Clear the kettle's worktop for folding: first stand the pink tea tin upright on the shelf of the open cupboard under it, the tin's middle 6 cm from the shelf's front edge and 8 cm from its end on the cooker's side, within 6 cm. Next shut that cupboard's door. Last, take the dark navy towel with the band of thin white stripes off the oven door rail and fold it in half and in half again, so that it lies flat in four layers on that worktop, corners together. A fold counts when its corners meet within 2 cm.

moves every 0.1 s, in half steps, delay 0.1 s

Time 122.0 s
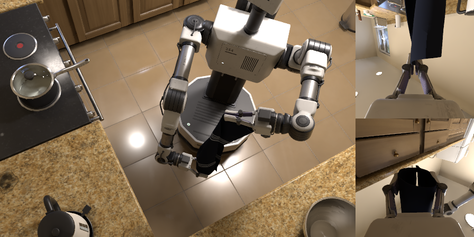C565 R564881362595495469531500595062e522815417 L559738364407526527472500404002e638733423

hold
hold
hold
hold
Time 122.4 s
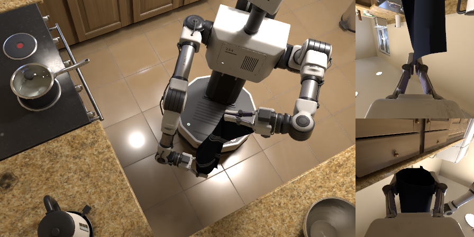C565 R564881362595495469531500595062e522815417 L559738364407526527473500404002e638733423

hold
hold
hold
hold
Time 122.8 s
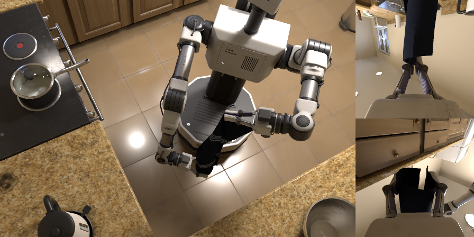C565 R564881362595495469531500595062e522815417 L559738364407526527472500404002e638733423

hold
hold
hold
hold
